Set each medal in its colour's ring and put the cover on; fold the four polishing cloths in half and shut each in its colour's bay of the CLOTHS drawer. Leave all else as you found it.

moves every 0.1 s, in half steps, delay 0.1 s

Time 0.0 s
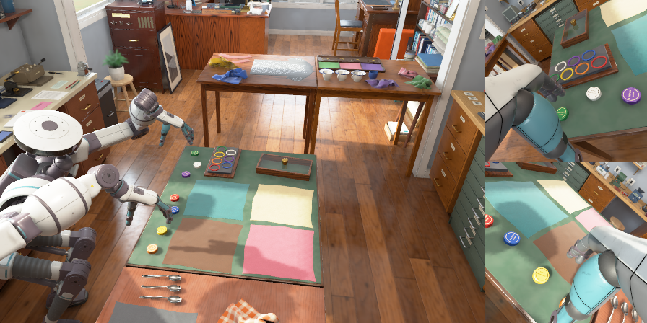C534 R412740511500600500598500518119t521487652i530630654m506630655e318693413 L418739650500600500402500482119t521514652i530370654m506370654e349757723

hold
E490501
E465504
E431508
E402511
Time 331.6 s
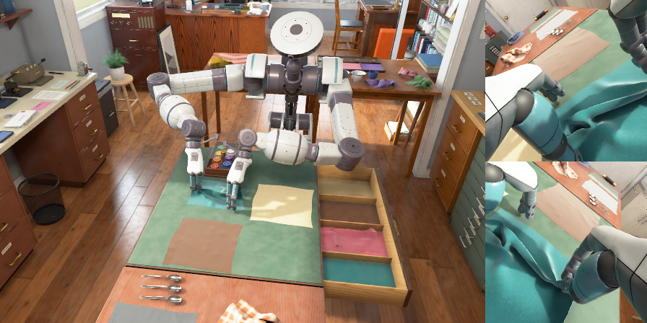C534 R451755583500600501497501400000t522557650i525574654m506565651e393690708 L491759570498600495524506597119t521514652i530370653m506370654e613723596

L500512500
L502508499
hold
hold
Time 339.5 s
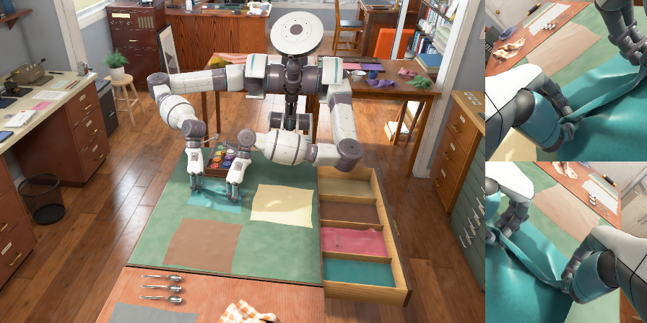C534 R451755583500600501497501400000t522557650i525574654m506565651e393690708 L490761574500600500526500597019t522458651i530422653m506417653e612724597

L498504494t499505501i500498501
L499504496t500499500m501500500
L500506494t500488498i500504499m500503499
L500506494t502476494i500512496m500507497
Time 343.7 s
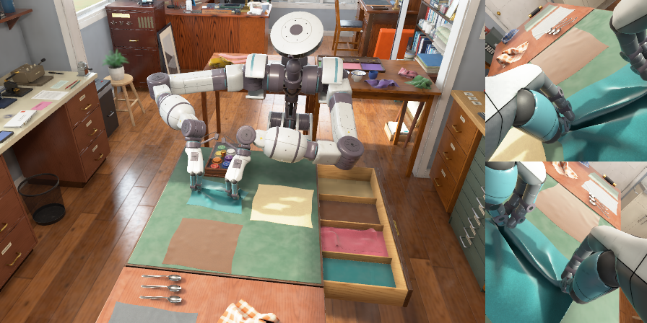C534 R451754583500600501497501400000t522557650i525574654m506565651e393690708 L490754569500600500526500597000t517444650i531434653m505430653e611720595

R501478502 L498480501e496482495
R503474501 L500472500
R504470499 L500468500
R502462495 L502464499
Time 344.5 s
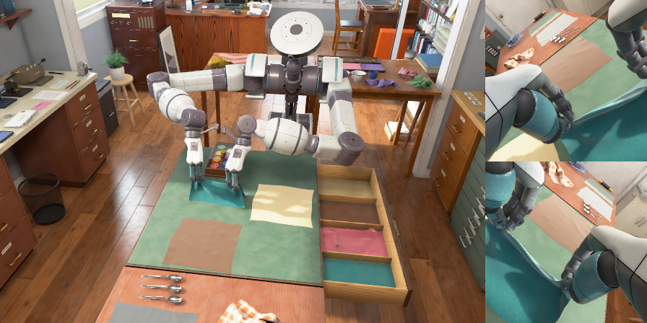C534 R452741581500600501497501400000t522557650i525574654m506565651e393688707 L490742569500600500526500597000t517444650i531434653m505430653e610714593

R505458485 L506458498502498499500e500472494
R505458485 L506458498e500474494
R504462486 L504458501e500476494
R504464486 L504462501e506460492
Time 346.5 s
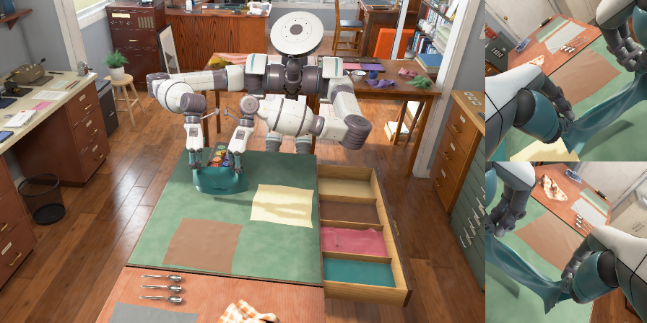C534 R454721574500600501498501400000t522557650i525574654m506565651e395684698 L493721569500600501525499597000t517444650i531434653m505430653e613692590

hold
hold
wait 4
R506500498 L506500498
R513498495 L513500493
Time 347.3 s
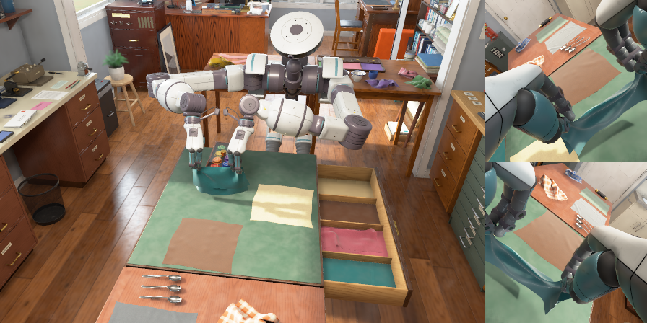C534 R454721574500600501498501400000t522557650i525574654m506565651e395684698 L493721569500600501525499597000t517444650i531434653m505430653e613692590

R523500492 L524500489
R529500487 L529500486
R534500484 L534500484
R538498480 L538500480
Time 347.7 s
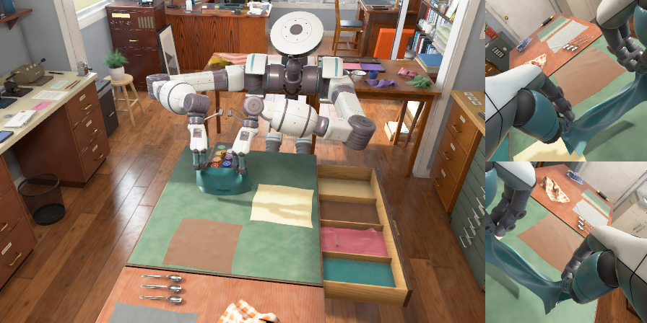C534 R459721572500600501498501400000t522557650i525574654m506565651e396685694 L498721567500600501525499597000t517444650i531434653m505430653e617692590

R545498478e512494457 L545500478e547500502
R553498477 L553498475e550500503
R561498474 L562498472e557500505
R565500473 L566498470e562504508
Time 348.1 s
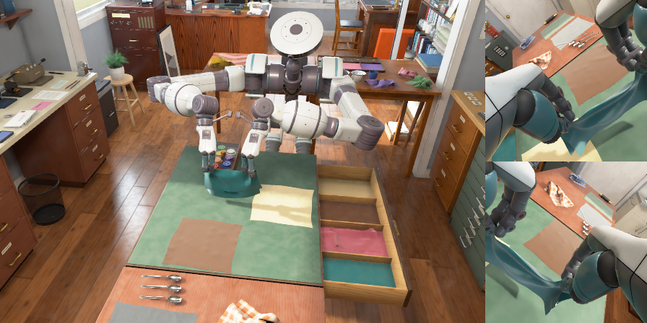C534 R468721568500600502498502400000t522557650i525574654m506565651e398684685 L508721562500600501525499597000t517444650i531434653m505430653e626693590

R568500465 L571500466e567502510
R573502459 L573502461e568502512
R571504456 L574502457e564502513
R569504454498500501500 L569500456e560502515
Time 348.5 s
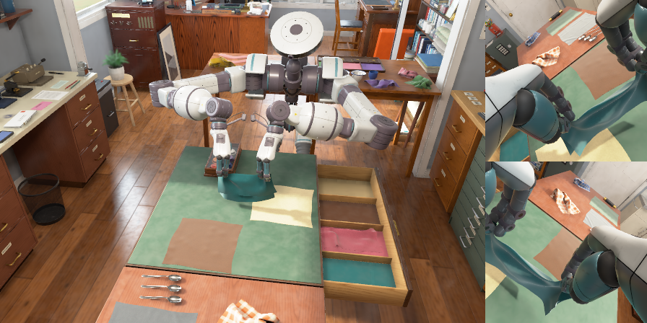C534 R483721560500600502498502400000t522557650i525574654m506565651e404684671 L523721555500600501525499597000t517444650i531434653m505430653e640693592

R565502451496500501500 L567500455498498501500e557502516
R567502449 L564500452e555502517
R567502449 L562500448498500501500e550502516
R567504449496500501500 L563502446496500501500e548502517
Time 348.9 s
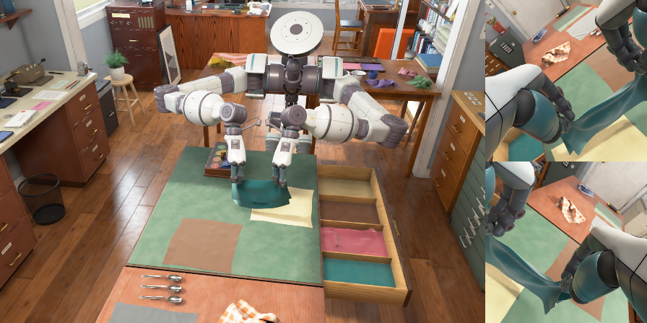C534 R497721550500600501498501400000t522557650i525574654m506565651e413684657 L537721545500600500525500597000t517444650i531434653m505430653e652694595

R567506449 L566504447
R567506449496500499500 L570504447
R567504449 L569506448498500501500
R564502448496500501500e556498444 L567506449496500499500
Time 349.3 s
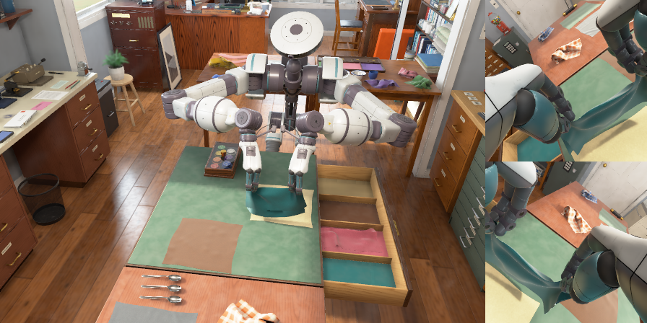C534 R511723539500600499498499400000t522557650i525574654m506565651e424685643 L551722533500600498525502597000t517444650i531434653m505430653e662695599

R564504448496500501500e559494445 L565502449
R566506447496500499500e558498450 L565500449e538494518
R566504447496500499500e563502450 L566500447498500501500
R566502447e565500451 L565500443496500501500
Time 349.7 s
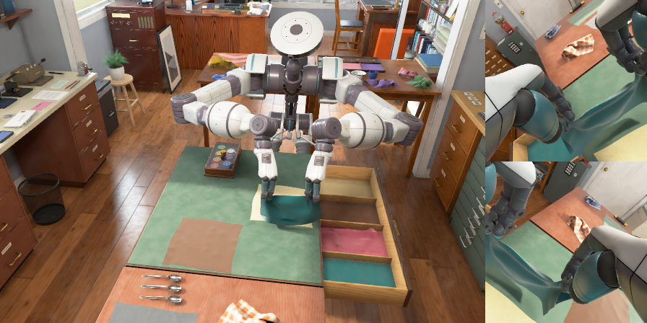C534 R525723527499600497498497400000t522557650i525574654m506565651e436685631 L564722523500600497525503597000t517444650i531434653m505430653e670695603

R567502449496500501500e565498456 L563502444496500501500
R565502451e562498461 L563504444496500501500
R565500449496500499500e565500462 L565500445
R564504448496500499500e568502463 L567502449
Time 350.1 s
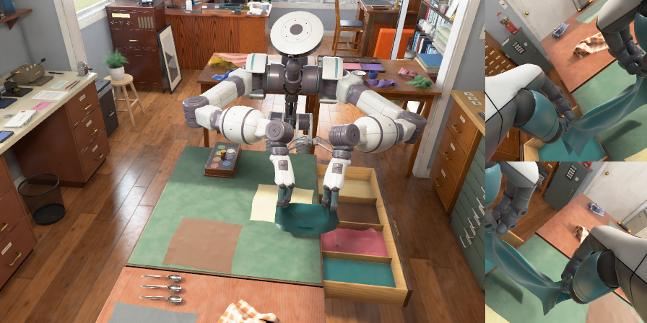C534 R538724517499600496498496400000t522557650i525574654m506565651e450684621 L578723510499600495525505597000t517444650i531434653m505430653e675695605

R565502445e576500462 L569500448496500499500
R567500444496500499500e575496467 L570504447
R566498447494500500500 L569502448496500501500
R562500448 L567502449496500501500
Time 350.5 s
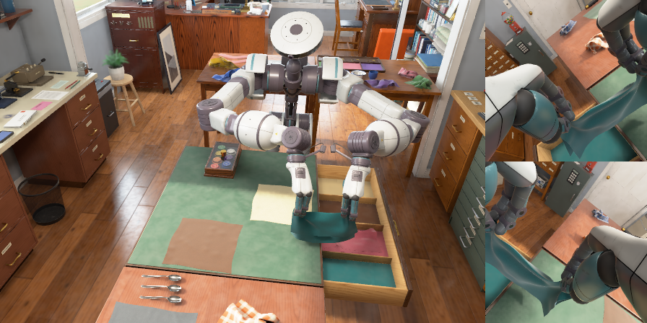C534 R552724505499600494498494400000t522557650i525574654m506565651e466684613 L592723499499600494525506597000t517444650i531434653m505430653e679695608

R564500448 L565500449
R568502446496500499500 L565502451496500499500
R570504447494500500500e593496480 L565502449e505496502
R569504450e594494484 L565502449e500494500
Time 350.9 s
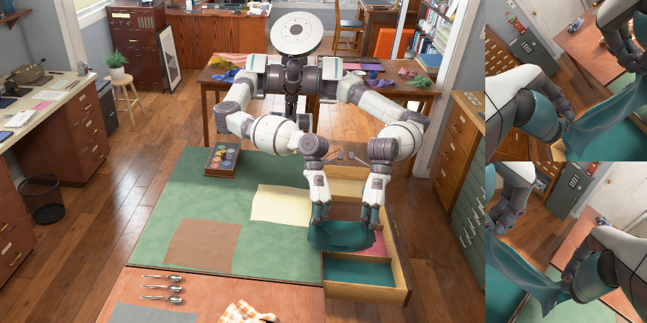C534 R566725494499600493498493400000t522557650i525574654m506565651e484684608 L606724489499600492525508596000t517444650i531434653m505430653e680695608

R564504452e595496487 L561504451496498501500e497496497
R556510455496500499500e588502492 L555512453
R547518458494500500500 L547522458496500499500
R536524464 L536530464496500499500
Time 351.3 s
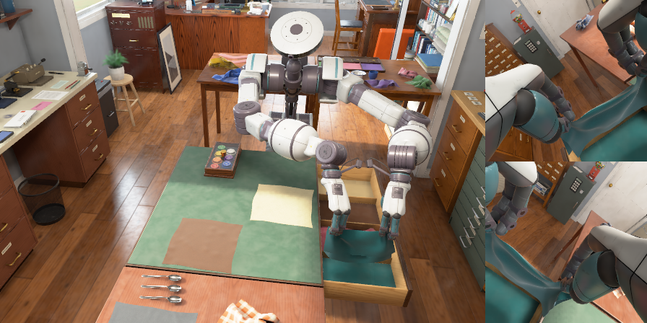C534 R579726484499600491498491400000t522557650i525574654m506565651e505683605 L618725478498600491525510596000t517444650i531434653m505430653e680695608

R523532469492500501500 L524536472494500500500
R514536474492500501500 L515542478492500501500
R505540479492500501500 L509546484492500501500
R500540483492500501500 L504544488494500500500
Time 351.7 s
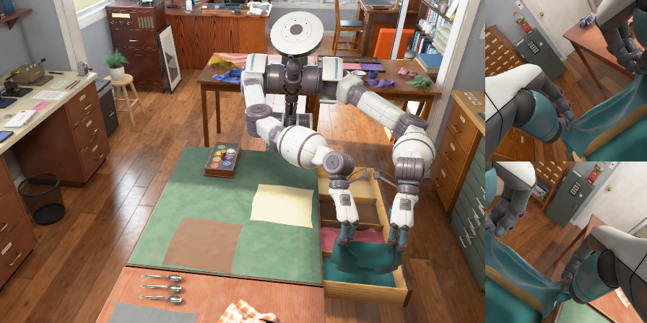C534 R584733478498599488498488401000t522557650i525574654m506565651e517686605 L623733472498599486525514596000t517444650i531434653m505430653e678698608

R497540486 L500540489494500500500
R499536492494500500500 L499530490
R501522496 L500518494
hold
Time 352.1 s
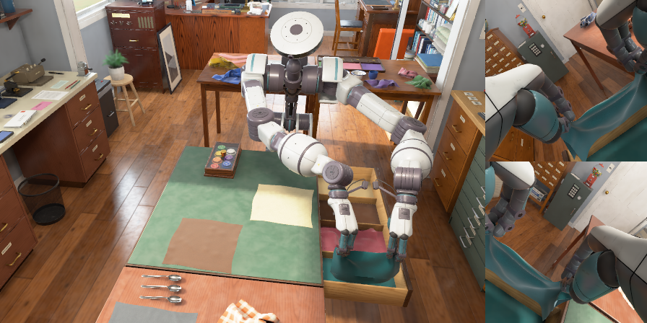C534 R584741475497599484498483401000t522557650i525574654m506565651e519691605 L624741470497599484525517595000t517444650i531434653m505430653e678703608

R500498500
hold
hold
hold
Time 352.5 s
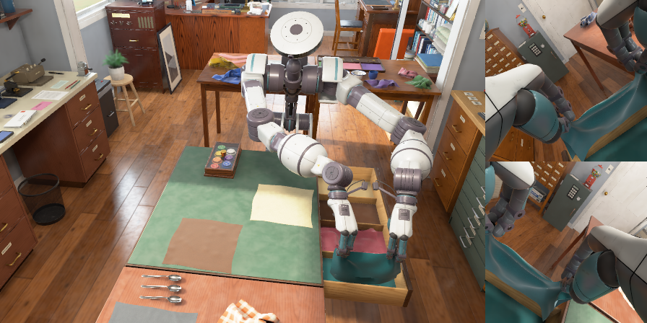C534 R584741475498599483498483401000t522557650i525574654m506565651e519691605 L623741470497599483525517595000t517444650i531434653m505430653e678703608

hold
hold
hold
R501510497 L499510498497500499500
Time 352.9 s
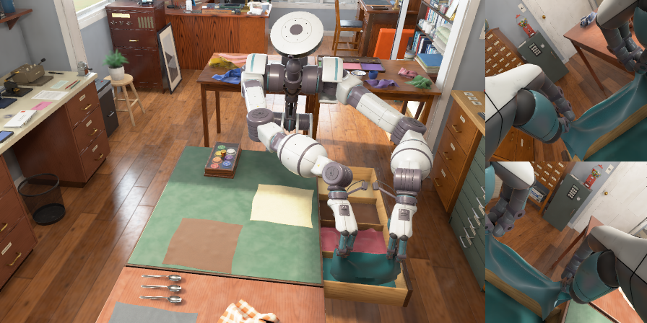C534 R583741475498599483498483401000t522557650i525574654m506565651e518692605 L623741470497599483525517595000t517444650i531434653m505430653e678703608

R501518496498500501500 L498518494e501500502
R500522494 L498522494498500501500
R498516494498500501500 L500514494
R499514498 L499516496498500501500
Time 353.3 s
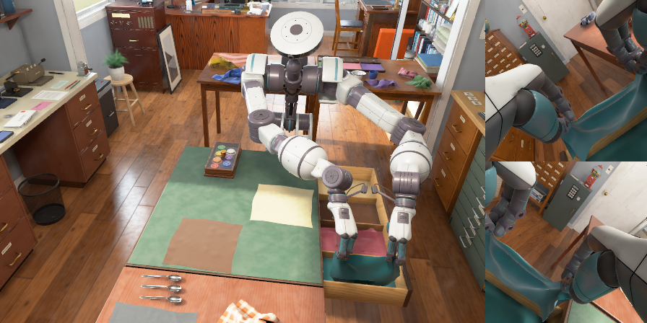C534 R583744474497598482498482402000t522557650i525574654m506565651e520693605 L623744469497598482525518595000t517444650i531434653m505430653e677703608

R500514500 L499514498
R499520498e504504501 L502518499
R501526497e507506502 L502522499
R501528497e507510502 L501530497
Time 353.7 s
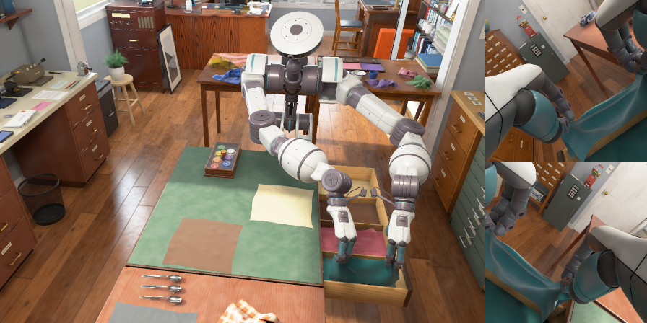C534 R583748474497598482498482402000t522557650i525574654m506565651e520694605 L623747468497598481525519595000t517444650i531434653m505430653e677705608

R499532496 L503534497
R499532496 L501534497
R501532497 L499532496
R503532501 L497532499
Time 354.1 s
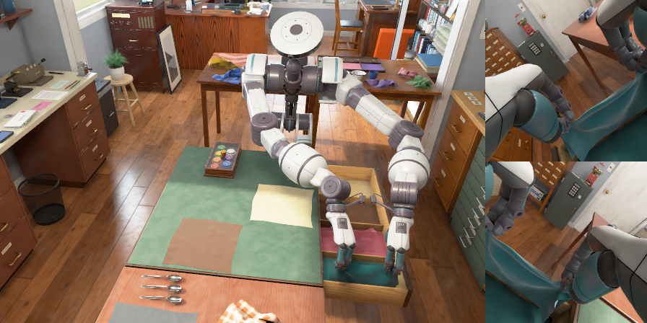C534 R583755473497598482498482402000t522557650i525574654m506565651e522697606 L623754468497598481525519595000t517444650i531434653m505430653e676708608

R501532504 L498532501
R501528510 L499528509
R503526516 L501522515
R504518522 L504516522
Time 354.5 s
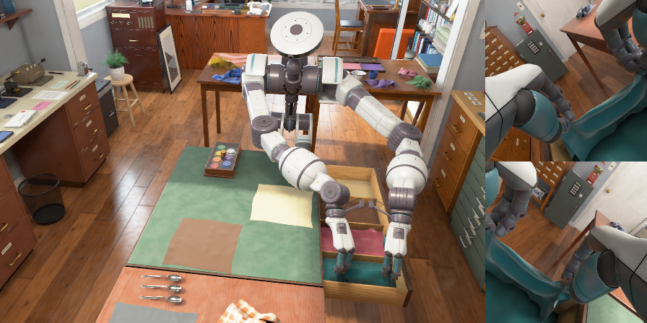C534 R584761474497598482498482402000t522557650i525574654m506565651e523701606 L623761469497598481525519595000t517444650i531434653m505430653e676711609

R506510528 L504512528
R502504529 L507506531
R505506532e461498499 L505502532
R502504531 L507502531e530496519
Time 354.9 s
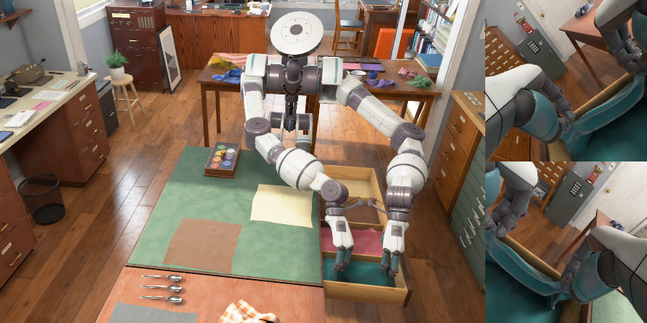C534 R585763480497598481498481402000t522557650i525574654m506565651e516703606 L624763475498598481525519595000t517444650i531434653m505430653e681713612

R504502530 L504502530
R502500525 L503500527
R504500522 L500502523
R502500516 L502502516
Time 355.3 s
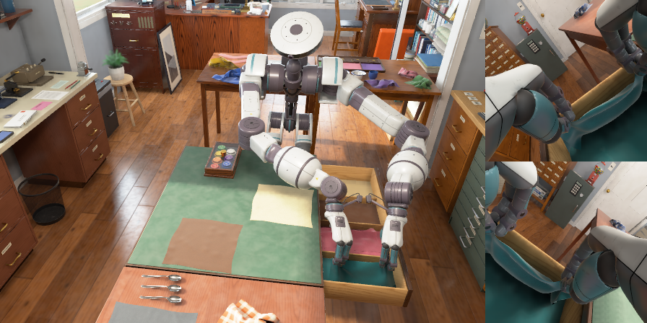C534 R586764486497598481498481402000t522557650i525574654m506565651e509703606 L625763481497598481525519595000t517444650i531434653m505430653e687712617

R500500513 L502500512
hold
hold
hold
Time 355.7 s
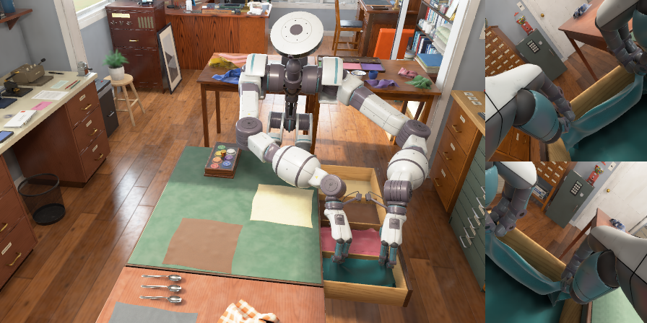C534 R586763488497598482498482402000t522557650i525574654m506565651e506703606 L625763483497598481525519595000t517444650i531434653m505430653e689713618

hold
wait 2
R501498510 L501500510
R503498520 L503500520
R503498527 L505498526
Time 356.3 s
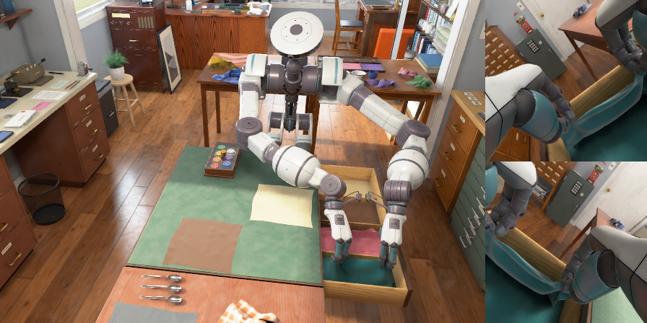C534 R586763489497598482498482402000t522557650i525574654m506565651e506703606 L625763483497598481525519595000t517444650i531434653m505430653e689713619

R502498525498500501500 L504498524
R503500520 L502500518498500501500
R503504514 L503502514
R501508504500500500500 L502504506
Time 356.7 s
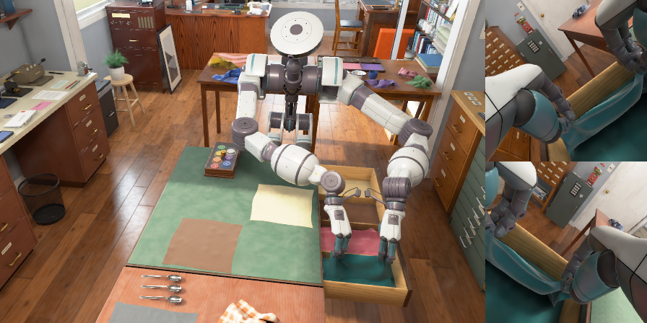C534 R586763494497598481498481402000t522557650i525574654m506565651e501703607 L626763488497598480525520595000t517444650i531434653m505430653e693713622

R501510496 L501508497498500501500
R497512486498500501500 L498514488
R495514480 L496518482
R495520479497500499500e513504500 L495518479498500501500
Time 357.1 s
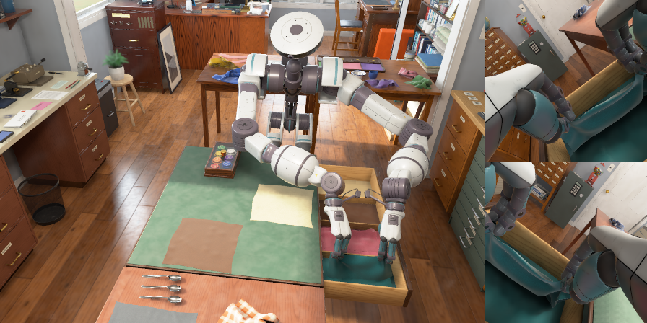C534 R586765493497598480498480402000t522557650i525574654m506565651e502705607 L626764488497598479525521595000t517444650i531434653m505430653e693714623

R496522478497500499500 L496520478
R500520483 L498520482497500499500
R501518491498500501500 L499520490497500499500e492504494
R501520502496500501500 L501520502e503502503
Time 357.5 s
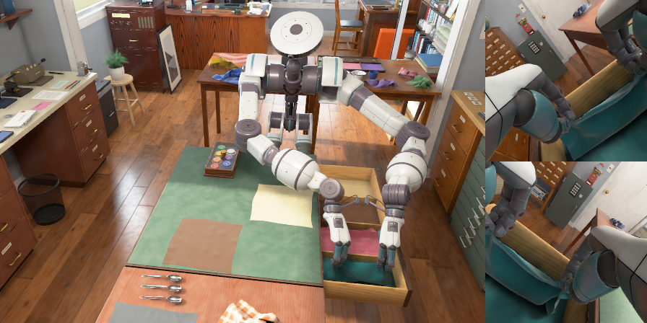C534 R586769489497598479498479402000t522557650i525574654m506565651e506706607 L625768484497598479525522594000t517444650i531434653m505430653e690716620

R501520510496500499500 L502520512496500501500
R503522520 L505522521
R503522527498500501500 L507522527
R505524532 L504524530
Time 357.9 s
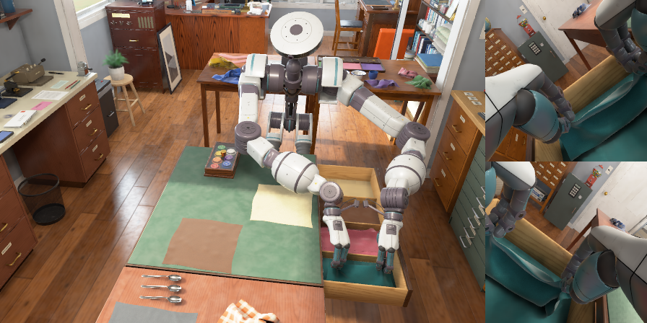C534 R586773490497597477498477403000t522557650i525574654m506565651e504709607 L626773485497597477525523594000t517444650i531434653m505430653e691717622

R505524532 L499526532
R502524529e482508504 L500524530
R502522529e484506503 L502524529
R503518527e487508505 L502520525
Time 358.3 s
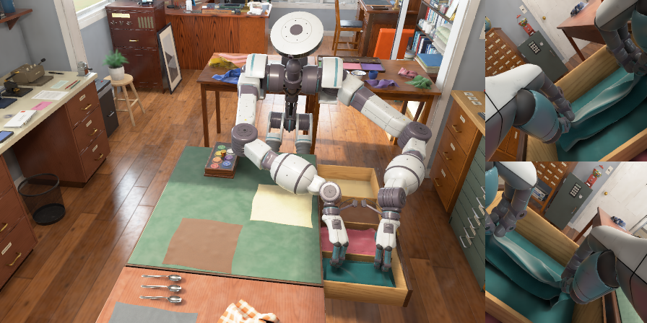C534 R587778497496597477499477403000t522557650i525574654m506565651e501712608 L626778492497597476525524594000t517444650i531434653m505430653e695719626

R504516524e491508503 L504516522
R502512518 L504512518
R502510512 L503508514
R500506506 L501504508
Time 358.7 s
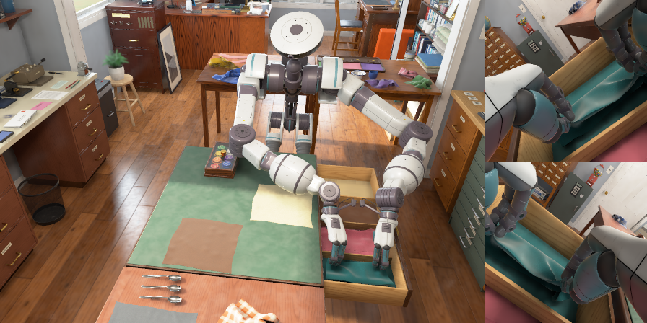C534 R587781502496597477499477403000t522557650i525574654m506565651e498713609 L627781497497597476525524594000t517444650i531434653m505430653e698720629

hold
hold
hold
hold
R501500504 L501500504
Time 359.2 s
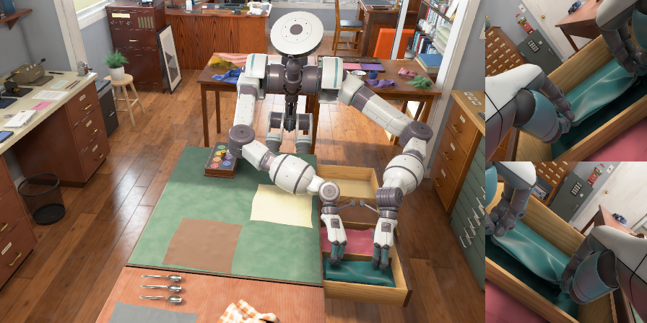C534 R587782503496597477499477403000t522557650i525574654m506565651e498714609 L627782498496597477525524594000t517444650i531434653m505430653e699720630

R501502508 L503502508
R501502508 L503502508
R499500504t504527486m501495498 L501500504
R501500502t503516492i504481492m501500499 L501498502t507483493i498511495m501506498
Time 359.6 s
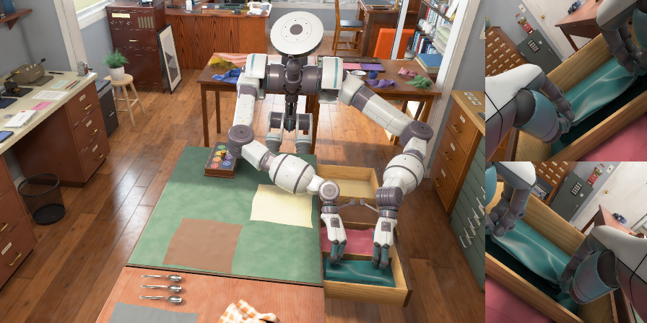C534 R588782504496597477499477403000t522557650i525574654m506565651e497714609 L627782499496597477525524594000t517444650i531434653m505430653e699721631

Rt501495500i504495498m500509502 Lt505504500i498496499m501496500
Rt499479503i503506500m500515503 L500500500t504519503i499486501m501490501
Rt498477503i502508500m500515503 Lt505523503i499485502m501489501
Rt498480503i501510501 Lt503520503i500487502
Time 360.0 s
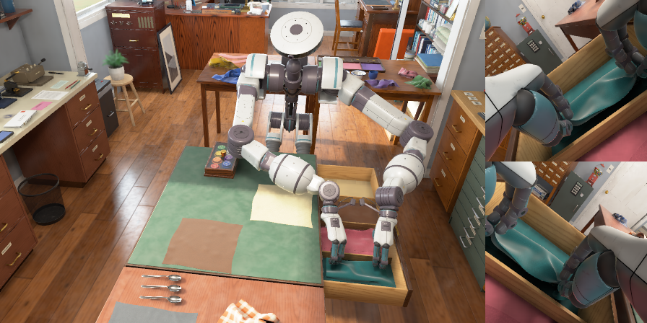C534 R588783504496597477499477403009t522546652i529575654m506576654e497714609 L627782499496597477525524594009t521454651i530426653m506424654e700720631

Rt499492501i501504501m500503501 Lt500508501i500496501m500497501
Rt500498500i500501500 Lt500501500
hold
R501498502 L501500502t499501501i500501500
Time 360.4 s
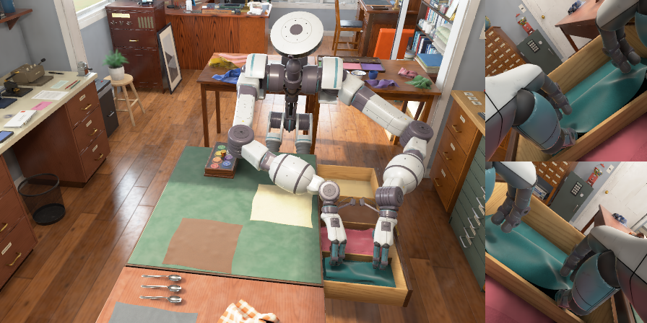C534 R588782504496597477499477403026t521536653i530582655m506582655e497714609 L627782499496597477525524594026t522465653i530418655m506418655e699720631

R501496502t500498501 L501498504
R501496502 L501496504
R501496502t500498501 L503496503
R501492504 L501492504t500503500
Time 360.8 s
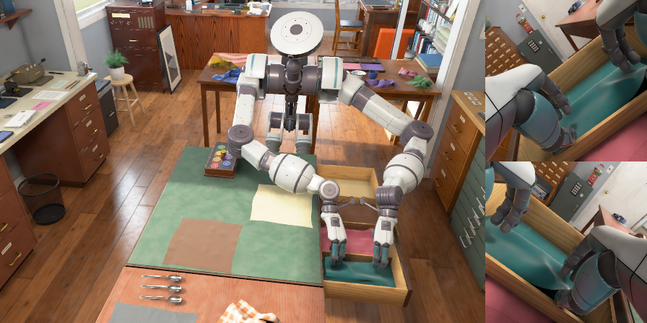C534 R588782504496597477499477403026t521535653i530582654m506582655e497714609 L627781499497597477525523594025t521464653i530419655m506418655e700720631

R500490506 L500490506
R500486506 L500486506t500503500
R500484506t500498500i500501500m500501499 L500482506t500504500i500499500m500499500
R499476504502500499500t500494500i500505501m500505500 L499474504502500499500t500508500i500495500m500496500
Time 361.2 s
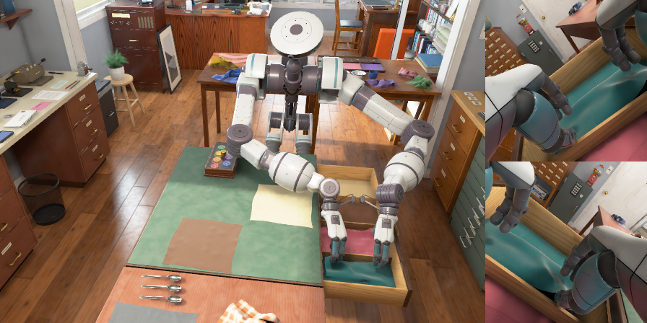C534 R588779505496597477499477403027t521534654i530582654m506582655e496713609 L628779501496597477525524594027t521466653i530419655m506418655e701720632

R496468501504500499500t500492500i500508501m500508500e495478493 L501468502504500499500t500508500i500492500m500492500
R495456498508500499500t500490500i500510500m500510500e495468493 L499458498508500499500t500509500i500490500m500490500e500472489
R495446493510500499500e499464492 L499448496510500499500i500492500
R495438485512500498500e506462492 L502440487512500498500
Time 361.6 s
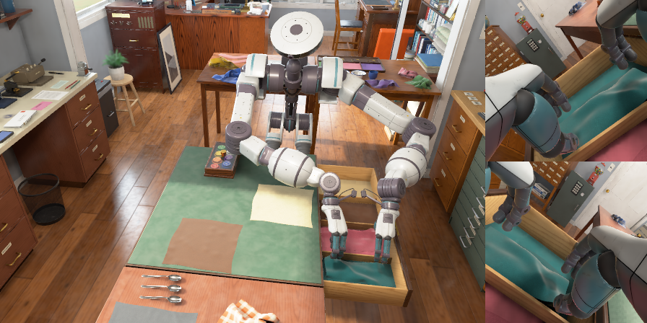C534 R587772506497598480499480402045t521525654i530591655m506591655e495709608 L628772501497598480525520595045t521475653i530410655m506409655e702716631

R495438479514500497500e512464492 L502442480514500497500
R495442474514500497500e518464491 L503442471515500499500
R494450477515500499500 L501448472515500499500
R495456480511500500500 L500454475512500498500
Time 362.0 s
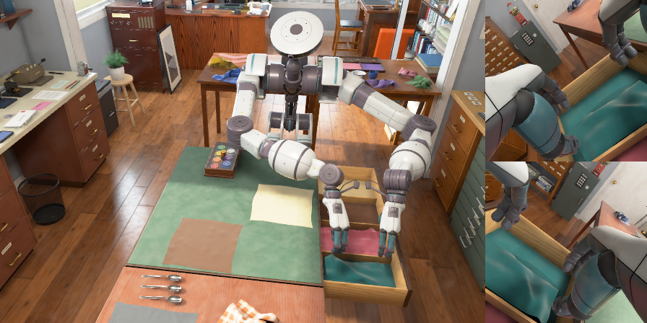C534 R586760502499599490498490401050t521523654i530593655m506593654e497702607 L628760497498599490525511596050t521477653i530407655m506407655e698710626

R497464484508500499500 L495462480508500497500
R498472488506500498500 L497474486506500498500
R499482492504500499500 L499482490
R501494496 L501492496502500499500
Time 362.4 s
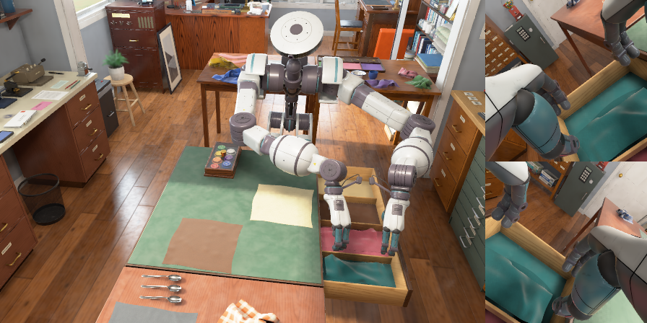C534 R586753499499600496498496400050t521523654i530593655m506593654e500697606 L628753493499600496525504597050t521477653i530407655m506407655e693706620

hold
hold
hold
R489494500502500499500 L489494500
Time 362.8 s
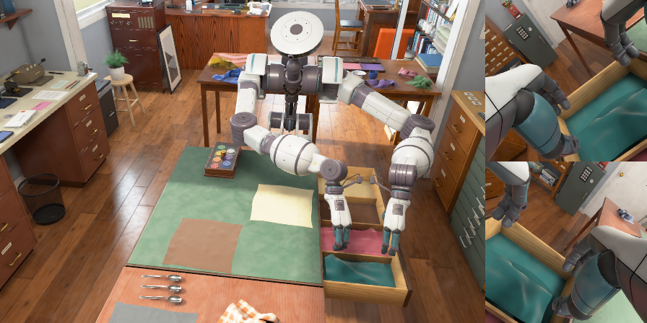C534 R586752498499600497498497400050t521523654i530593655m506593654e501697606 L628752493500600496525504597050t521477653i530407655m506407655e693706619

R479486501 L478486499503498501500
R466478499504502501500 L468476499506498500500
R456474501506502500500e469482502 L457470498508500497500
R442470499508502499500e459478504 L442470497508500497500
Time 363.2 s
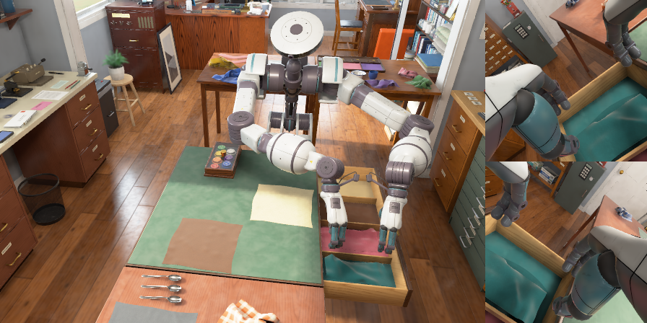C534 R581749499499600499498499400050t521523654i530593655m506593654e498696606 L623749493499600499524501597050t521477653i530407655m506407655e690705617

R426472501508500499500e447482506 L425474499e458484466
R410478504e428490513 L408480503504500499500e454486465
R400486510e413496518 L399488508502500499500e453494468
R396496512e411502523 L396494512e451502471
